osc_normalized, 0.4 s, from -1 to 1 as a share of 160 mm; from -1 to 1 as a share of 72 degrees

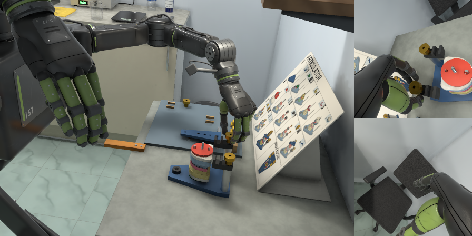R 356 -309 379, 0 0 -100, 86 -51 0, 96, tips 15 -12 123, 21 106 124, 4 106 125, -13 107 122, -28 104 102. L 570 137 123, 1 1 -100, -68 73 0, 29, tips 16 -25 124, 24 -69 126, 6 -69 125, -10 -42 59, -21 -40 54. Base. Camera 583 -726 645, -16 85 -49, 97 22 7

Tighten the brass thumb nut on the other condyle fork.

[0.003, -0.002, -0.001, 0.000, 0.000, 0.000, -1.00, 0.000, 0.000, 0.000, 0.000, 0.000, 0.000, 0.000, 0.000, 0.000, 0.000, 0.000, 0.000, 0.000, 0.000, 0.000, 0.001, 0.002, -0.002, -0.001, 0.003, 0.517, 0.39, 0.000, 0.000, 0.000, 0.000, 0.000, 0.000, 0.000, 0.000, 0.000, 0.001, 0.002, 0.020, 0.003, 0.002, 0.018, 0.000, 0.000, 0.000]
